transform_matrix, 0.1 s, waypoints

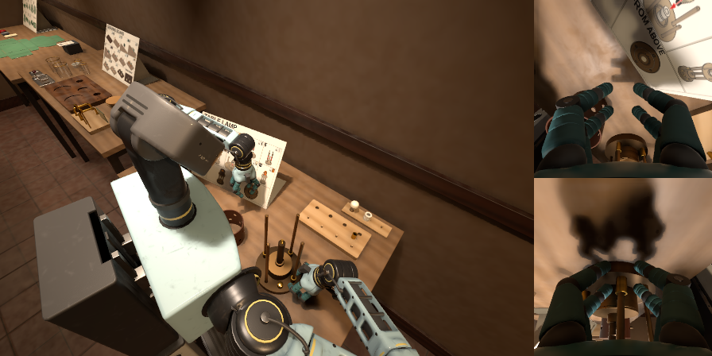R 301 -137 38, -15 39 -91, -93 -37 0, 29, tips 19 -23 131, 19 22 131, -19 23 131, -19 -24 131. L 337 240 122, 0 0 -100, 97 -23 0, 25, tips 18 21 131, 19 -21 131, -19 -21 131, -19 21 131. Base. Camera 22 -312 857, 42 55 -72, 81 -59 2
right matrix: 0.335 -0.930 -0.154 0.301 -0.845 -0.369 0.388 -0.137 -0.418 -0.001 -0.909 0.038; gripper: 0.029; thumb: 0.019 -0.023 0.131; index: 0.019 0.022 0.131; middle: -0.019 0.023 0.131; ring: -0.019 -0.024 0.131
left matrix: 0.231 0.973 0.001 0.337 0.973 -0.231 0.000 0.240 0.000 0.001 -1.000 0.122; gripper: 0.025; thumb: 0.018 0.021 0.131; index: 0.019 -0.021 0.131; middle: -0.019 -0.021 0.131; ring: -0.019 0.021 0.131
base: 0.000 0.000 0.000

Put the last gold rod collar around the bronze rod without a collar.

right matrix: 0.334 -0.929 -0.157 0.319 -0.845 -0.369 0.387 -0.163 -0.418 0.003 -0.909 0.068; gripper: 0.030; thumb: 0.019 -0.024 0.131; middle: -0.019 0.024 0.132
left matrix: 0.231 0.973 -0.004 0.337 0.973 -0.231 -0.004 0.241 -0.005 -0.003 -1.000 0.121; gripper: 0.026; thumb: 0.019 0.020 0.131; middle: -0.019 -0.022 0.131
base: 0.001 0.000 0.000
